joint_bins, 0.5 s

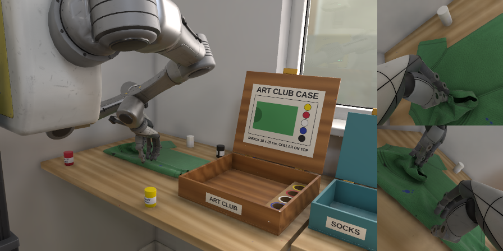R joints 85 -3 -101 67 -132 60 -82, 548 218 39, 0 0 -100, 98 18 0, 22, tips 15 31 134, 25 70 135, 6 70 136, -11 70 132. L joints 27 25 -9 84 24 -89 19, 650 365 43, -34 -4 -94, -94 -9 34, 0, tips 17 -44 135, 27 -53 136, 3 -53 136, -11 -51 131. Torso joints 791. Base. Camera -254 -667 471, 74 62 -25, 65 -76 2

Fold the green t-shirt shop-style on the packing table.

115 127 140 129 114 139 124 55 128 128 128 128 128 128 128 128 128 128 128 128 128 130 126 129 130 128 130 0 128 128 128 128 128 128 128 128 128 128 128 128 127 128 128 128
